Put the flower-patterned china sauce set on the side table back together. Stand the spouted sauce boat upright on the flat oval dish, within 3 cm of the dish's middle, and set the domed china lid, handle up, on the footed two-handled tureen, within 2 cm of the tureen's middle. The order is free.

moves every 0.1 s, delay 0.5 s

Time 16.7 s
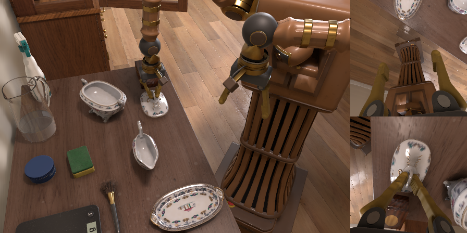C545 R475685471500600500404500472005e491556481 L540631394500600500412500548100e615572384

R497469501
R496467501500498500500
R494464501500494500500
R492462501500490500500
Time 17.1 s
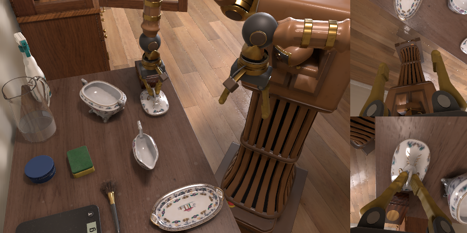C545 R475680470500600500404500472008e493552482 L540631394500600500412500548100e615572384

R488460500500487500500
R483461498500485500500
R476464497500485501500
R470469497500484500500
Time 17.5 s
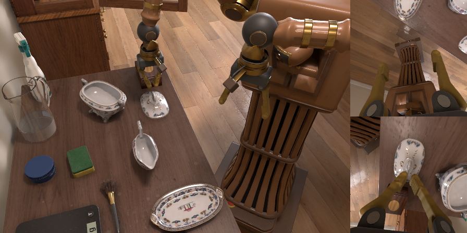C545 R474671470500600499404500471008e500545484 L540631394500600500412500548100e615572384

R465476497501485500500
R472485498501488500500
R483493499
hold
